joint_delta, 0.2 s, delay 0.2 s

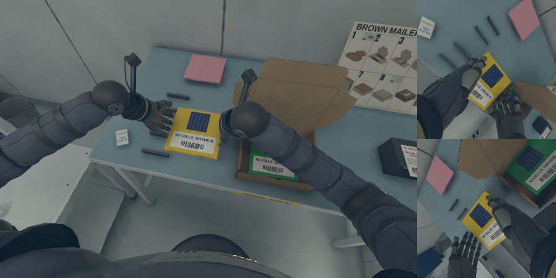R joints 37 18 -58 116 28 -85 159, 475 72 993, 29 86 -42, 33 -50 -80, 30, tips 56 104 75, 27 144 97, 4 155 100, -18 146 96, -40 122 85. L joints 30 52 -43 122 58 -66 133, 475 116 996, 14 -90 -42, -42 -44 79, 30, tips 55 -104 74, 27 -143 96, 4 -154 101, -18 -146 96, -40 -123 86. Torso joints 779. Base. Head 7 58. Camera 119 9 1476, 52 6 -85, 12 -99 0

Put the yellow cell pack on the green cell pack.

R394639640592584552394485t499499500i500500500m501489511r502487512l500499500 L537320425492364424609485t500500500m500513512r502512512l500501501 B500500500
